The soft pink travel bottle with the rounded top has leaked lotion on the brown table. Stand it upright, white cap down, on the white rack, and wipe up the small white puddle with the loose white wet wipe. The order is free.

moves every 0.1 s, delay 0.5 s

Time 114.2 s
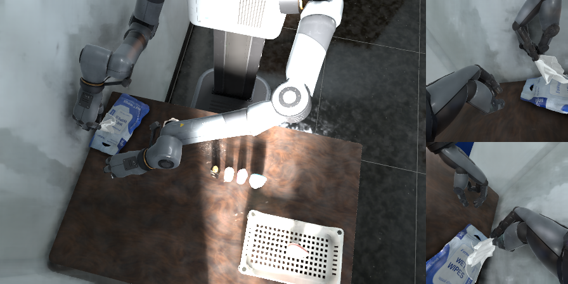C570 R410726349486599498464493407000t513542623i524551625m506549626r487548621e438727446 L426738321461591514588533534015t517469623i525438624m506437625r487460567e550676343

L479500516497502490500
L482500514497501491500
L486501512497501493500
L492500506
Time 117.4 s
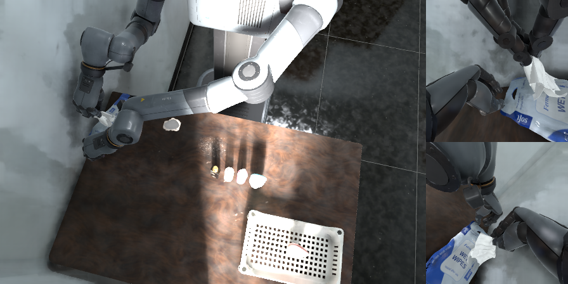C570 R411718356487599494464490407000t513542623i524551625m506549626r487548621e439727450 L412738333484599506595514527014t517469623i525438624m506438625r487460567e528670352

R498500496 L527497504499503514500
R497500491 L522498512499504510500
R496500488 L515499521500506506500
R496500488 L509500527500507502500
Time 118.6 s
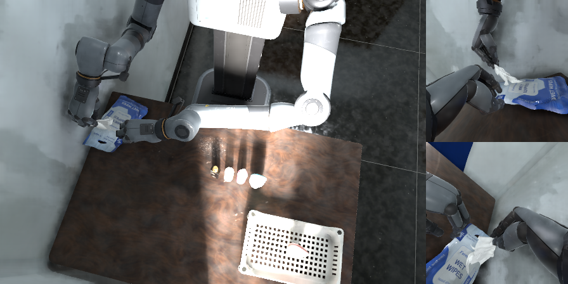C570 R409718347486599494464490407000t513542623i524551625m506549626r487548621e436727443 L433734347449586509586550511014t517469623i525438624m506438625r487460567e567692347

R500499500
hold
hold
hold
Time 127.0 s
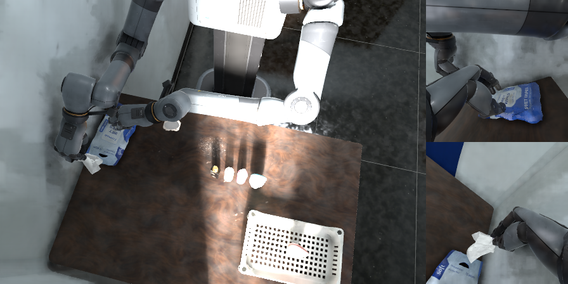C570 R404719321486599494464489407000t513542623i524551625m506549626r487548621e431722421 L429734356458591506590541513030t517477623i526430624m506430625r487460566e560691347

hold
hold
hold
hold
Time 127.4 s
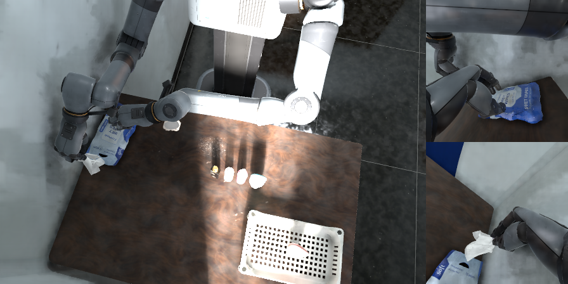C570 R404719321486599494464489407000t513542623i524551625m506549626r487548621e431722421 L429734356458591506590541513030t517477623i526430624m506430625r487460566e560691347

hold
hold
hold
R501497500 L500497500e499494498
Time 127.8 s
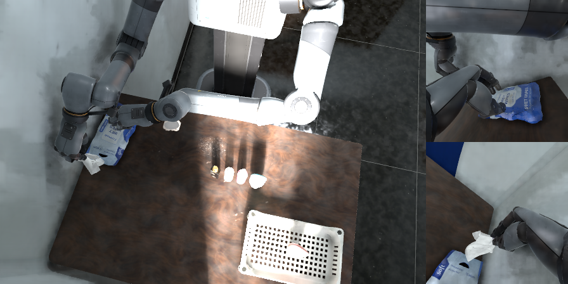C570 R404719321486599494464489407000t513542623i524551625m506549626r487548621e431722421 L429734356458591506590541513030t517477623i526430624m506430625r487460566e560691347

R501490500e499490499 L500491500e499487498
R500482500e498482500 L500483500e500481499
R500476500e499478499 L501476501e500477499
R500473500e499477497 L501472501e500475498
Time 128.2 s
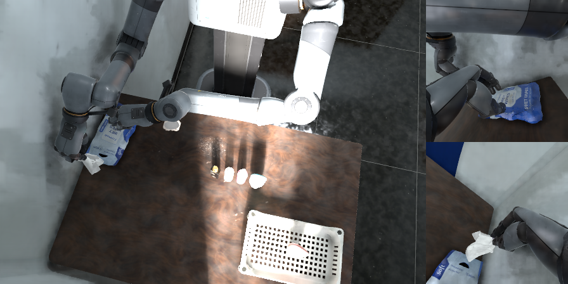C570 R404719321486599494464489407000t513542623i524551625m506549626r487548621e431722421 L429734356458591506590541513030t517477623i526430624m506430625r487460566e560691347

R500475500e499478498 L500475500e500477499
R500479500e500479499 L500480499e499479500
R500481500e500480501 L500481499e500480500
R500481501e500480501 L500481500e500481500
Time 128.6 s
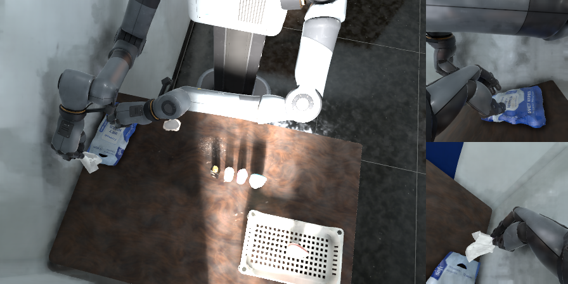C570 R404711321486599494464489407000t513542623i524551625m506549626r487548621e430716420 L429727356458591506590541513030t517477623i526430624m506430625r487460566e560683346

R501483501e501481501 L500483500e500482501
R501488500e502483503 L500488500e500486502
Le500493502
hold
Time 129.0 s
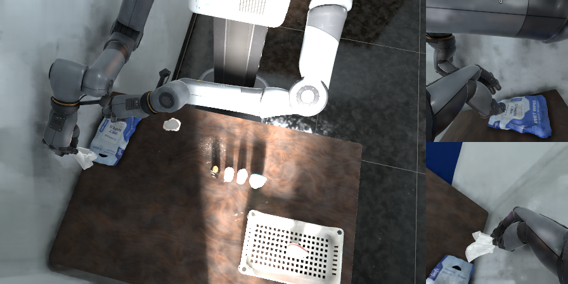C570 R404702321486599494464489407000t513542623i524551625m506549626r487548621e430708420 L429718356458591506590541513030t517477623i526430624m506430625r487460566e560676346

L500500501
hold
hold
hold
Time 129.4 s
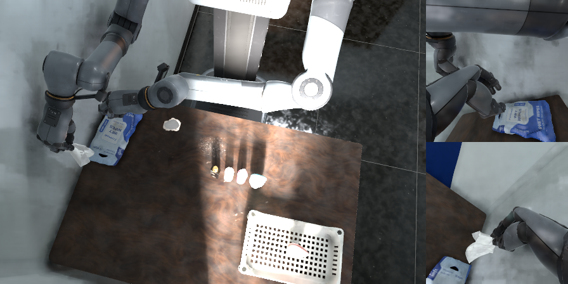C570 R405696321486599494464489407000t513542623i524551625m506549626r487548621e431700420 L429711356458591505590541513030t517477623i526430624m506430625r487460566e560668347

Rt508531484i498479490m500488493 L509497496500498500500
R501500501t507525488i499483492m500490494 L520495492500496500500
R507501502t506521491i499485494m500491495 L532493487500494500500
R515503504t506518493i499487495m500492496 L541490484500492500500
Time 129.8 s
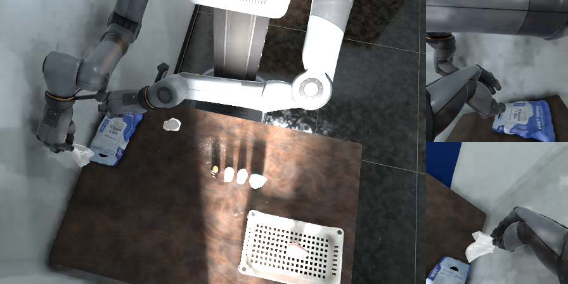C570 R404696321487599494464489407000t513542623i524551625m506549626r487548621e431700421 L429712356458591506590541513030t517477623i526430624m506430625r487460566e560668347

R524506507t505516494i499488495m500493496 L547489482500491499500
R532508509t505515495i499489496 L548489482500491499500
R538510513t505514495 L547489482500492500500
R540513517501500500500t505514495i499491496m500494497 L546490481500492500500e545489507
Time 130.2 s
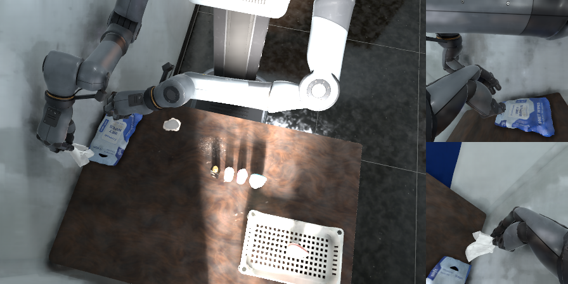C570 R405697322487599494464489407000t513542623i524551625m506549626r487548621e431700421 L435710354458591504590541517030t517477623i526430624m506430625r487460566e565668347

R538513520503499499500t505513495 L547490480500492499500
R535512521504499497500t505513496m500494497 L547491480500492499500
R531512523505499496500i499492497 L546492479500489498500
R528512524506499496500t505513496m500495497 L545493479501487497500
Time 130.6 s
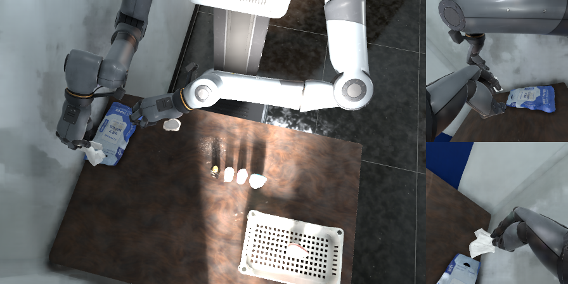C570 R419700326486599493464489407000t513541623i524551625m506549626r487548621e437704426 L458705345458591498586541530030t517477623i526430624m506430625r487460566e589668349

R526512525506499497500 L545493478501487496500e532480515
R525512525506500497500 L546494477500488496500e531476516
R526511525506500497500 L546494477500488496500e529475517
R526511525506499497500 L545495477501488496500e526475518
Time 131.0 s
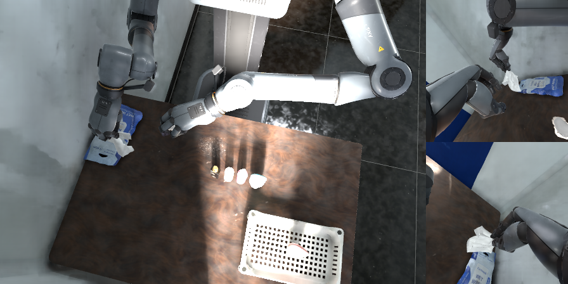C570 R433705334489599497465493407000t513540624i524550625m506549626r487548621e442706432 L476701337459591493582540540030t517477623i526430624m506430625r487460566e604663353

R526511524505499497500 L545494477501488497500e523474519
R525511524505499496500 L545495477500489497500
R524511524505499497500 L545495477500489496500
R523511522505499497500 L545494477500488496500
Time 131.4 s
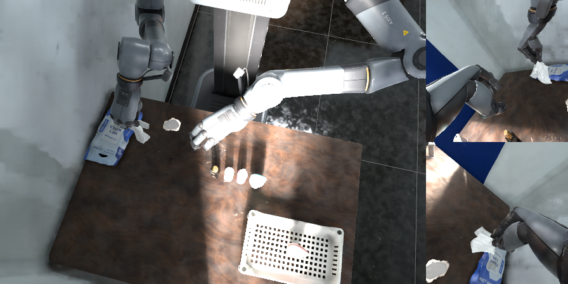C570 R444711346493600506465503406000t513540624i524550625m506548625r487548621e447708440 L497698327466593486575536555030t517477623i526430624m506430625r487460566e619655360

R518509517504500498500 L545494477500488496500
R513506512503500498500 L544494477500488497500
R506503506 L543495477501488497500
L541495478501489497500
